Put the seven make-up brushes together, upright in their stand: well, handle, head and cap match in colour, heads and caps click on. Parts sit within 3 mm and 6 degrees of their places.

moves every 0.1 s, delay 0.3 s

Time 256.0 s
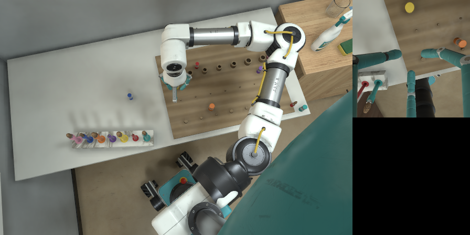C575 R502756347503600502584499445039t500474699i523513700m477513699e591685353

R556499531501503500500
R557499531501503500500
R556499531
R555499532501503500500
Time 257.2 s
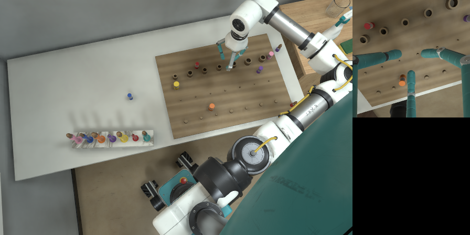C575 R559757381502600501578499437039t500474699i523513700m477513699e628686321

R556497531501503500500e506505493
R556497531501503499500
R556498530501503499500
R555499529501503499500
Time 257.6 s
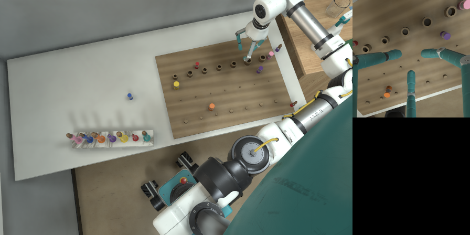C575 R579756392501600501575500434039t500474699i523513700m477513699e632685316

R555499529501503500500
R555499529501503500500
R555499530501503500500
R555501530501503499500
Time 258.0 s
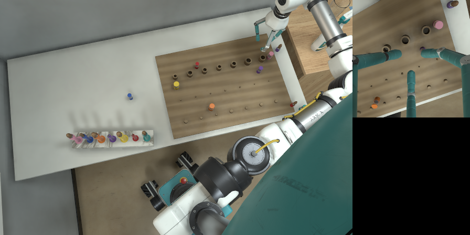C575 R598756402501600502573500431039t500474699i523513700m477513699e632686316

R555504529501503499500
R549517526501503499500
R541531521501503500500
R527546513501503499500
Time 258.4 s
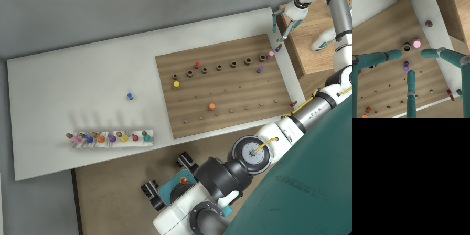C575 R618757413501600501570500429039t500474699i523513700m477513699e628686321

R516554506501503499500
R506552501
R503545498
R500534498
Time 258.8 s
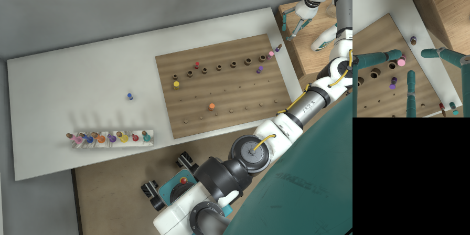C575 R629771419501600501568500427039t500474699i523513700m477513699e624688327

R500525497
R499514497
R499506497
hold
